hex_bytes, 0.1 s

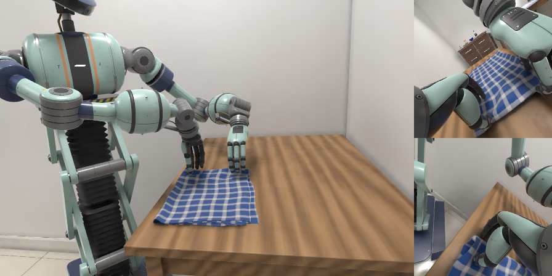R -77 334 912, 1 99 -13, 16 12 98, 40, tips 15 19 124, 21 74 125, 4 74 125, -13 74 122. L 65 332 886, -3 99 -13, 16 13 98, 40, tips 15 -19 124, 21 -74 125, 4 -74 125, -13 -74 122. Camera 1117, -2 25 97, 100 8 0

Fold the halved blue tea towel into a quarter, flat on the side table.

8008007D97F67FD8659488008008008008008008008008008008008008038047E4800800800963800800800800800800800800800800800800
